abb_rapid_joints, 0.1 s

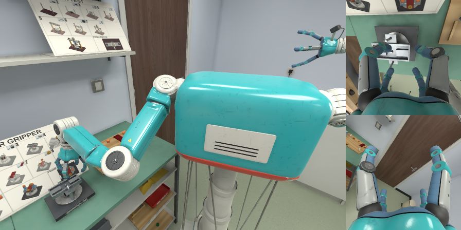R joints 43 56 20 120 -64 74 -90, 363 -236 620, 31 94 -14, 94 -33 -8, 126, tips 0 -73 123, 72 0 123, 0 72 123, -72 0 123. L joints -57 12 77 107 -129 97 -50, -214 639 143, -9 13 -99, 91 41 -3, 67, tips 0 39 123, 40 0 123, 0 -41 123, -40 0 123. Torso joints 589. Base. Camera -559 65 668, 85 28 -45, 31 -95 1
T_ROB_R: MoveAbsJ [43.2,55.9,20.2,119.8,-64.2,73.8,-90.0], vmax, fine, tool0;
T_ROB_R: g_MoveTo 126.1;
T_ROB_R: Set_thumb [0.0,-72.6,123.2];
T_ROB_R: Set_index [72.4,0.0,123.3];
T_ROB_R: Set_middle [0.0,72.4,123.3];
T_ROB_R: Set_ring [-72.4,0.0,123.3];
T_ROB_L: MoveAbsJ [-56.7,12.0,77.0,106.9,-128.5,97.0,-49.9], vmax, fine, tool0;
T_ROB_L: g_MoveTo 66.7;
T_ROB_L: Set_thumb [0.0,38.8,122.9];
T_ROB_L: Set_index [40.2,0.0,123.0];
T_ROB_L: Set_middle [0.0,-41.3,123.5];
T_ROB_L: Set_ring [-40.3,0.0,123.1];
Set_torso [588.6];
Set_base [0.0,0.0,0.0];

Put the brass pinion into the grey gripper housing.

T_ROB_R: MoveAbsJ [43.2,55.9,20.2,119.8,-64.1,73.8,-90.0], vmax, fine, tool0;
T_ROB_L: MoveAbsJ [-53.2,5.9,71.6,122.7,-141.2,95.1,-40.2], vmax, fine, tool0;
T_ROB_L: g_MoveTo 50.2;
T_ROB_L: Set_thumb [0.0,31.6,122.9];
T_ROB_L: Set_index [32.4,0.0,123.0];
T_ROB_L: Set_middle [0.0,-32.8,123.5];
T_ROB_L: Set_ring [-32.1,0.0,123.1];
